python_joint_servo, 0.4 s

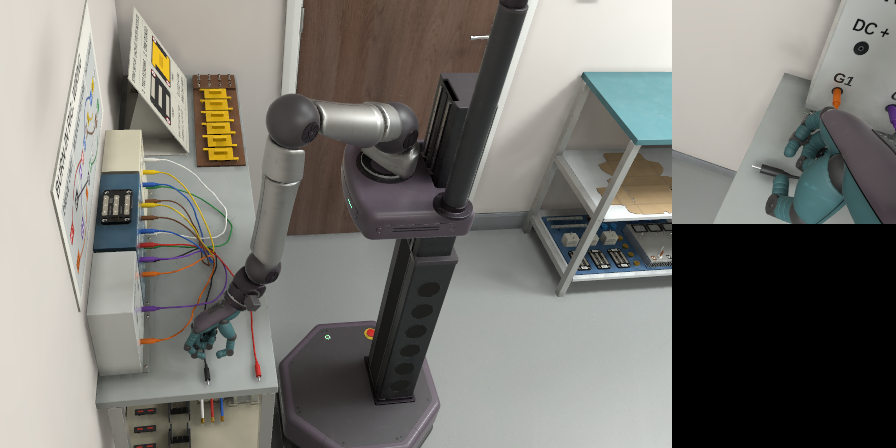R joints -35 65 1 105 11 -34 35, 482 323 46, 1 43 -90, 100 -3 -1, 11, tips 17 29 106, 17 65 108, 7 43 74, -10 40 66, -21 39 59. Torso joints 857. Base. Camera 494 1208 1295, -20 -70 -68, -98 17 11
arm.servo_j([-0.615, 1.126, 0.018, 1.840, 0.184, -0.592, 0.605])
arm.gripper.move(0.011)
arm.move_thumb(0.017, 0.029, 0.106)
arm.move_index(0.017, 0.065, 0.108)
arm.move_middle(0.007, 0.043, 0.074)
arm.move_ring(-0.010, 0.040, 0.066)
arm.move_little(-0.021, 0.039, 0.059)
torso.move(0.857)
base.move(0.000, 0.000, 0.000)

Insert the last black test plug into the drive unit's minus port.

arm.servo_j([-0.574, 1.195, 0.042, 1.794, 0.054, -0.609, 0.593])
arm.move_index(0.017, 0.066, 0.108)
